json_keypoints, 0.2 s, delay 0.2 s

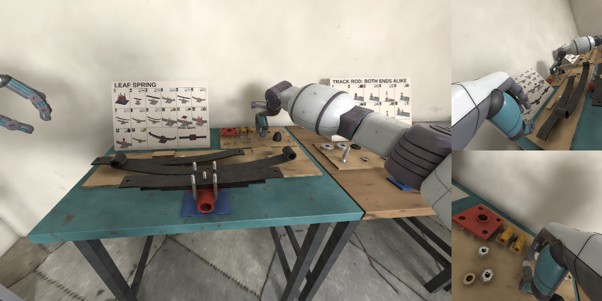R 1046 -234 19, 0 0 -100, 100 2 0, 5, tips 24 38 134, 27 74 136, 9 54 84. L 734 466 232, 21 -40 -89, -70 57 -42, 26, tips 21 -35 153, 30 -81 154, 6 -81 154. Base. Head -4 31. Camera 268 -6 400, 85 -6 -52, -7 -100 0
{"right": {"points": [1045.8, -234.2, 138.8, 1033.1, -234.5, 18.8, 1058.4, -234.1, 18.8], "thumb": [24.1, 38.0, 133.8], "index": [26.9, 73.5, 136.1], "middle": [8.8, 53.8, 83.8]}, "left": {"points": [709.0, 514.3, 339.3, 718.1, 479.4, 222.6, 750.4, 453.1, 242.0], "thumb": [21.5, -35.0, 152.8], "index": [29.8, -81.4, 154.0], "middle": [5.7, -81.3, 154.1]}, "base": [0.0, 0.0, 0.000], "head": [-0.070, 0.542]}

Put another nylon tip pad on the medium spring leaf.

{"right": {"points": [1045.8, -234.4, 147.0, 1035.8, -234.6, 27.0, 1055.8, -234.3, 27.1], "thumb": [24.3, 41.9, 132.4], "index": [26.8, 69.9, 134.7], "middle": [8.7, 53.8, 83.7]}, "left": {"points": [708.7, 514.2, 339.6, 717.8, 479.3, 222.8, 750.2, 453.0, 242.3], "thumb": [21.5, -34.7, 152.8], "index": [29.8, -81.3, 154.0], "middle": [5.8, -82.1, 154.1]}}
